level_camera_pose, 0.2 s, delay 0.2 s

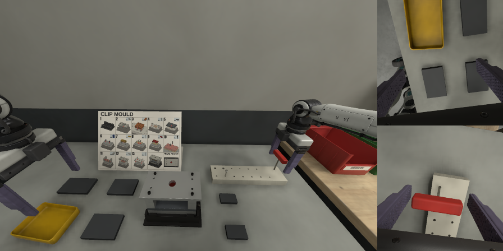R 414 434 411, 0 100 0, -2 0 -100, 102. L -397 349 229, 0 100 0, 3 0 100, 128. Base. Camera 528, 0 51 86, 100 0 0
R604609353500600500498500400102 L401587307500600500503500600128 B500500500

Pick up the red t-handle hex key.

R604608353500600500499500400065
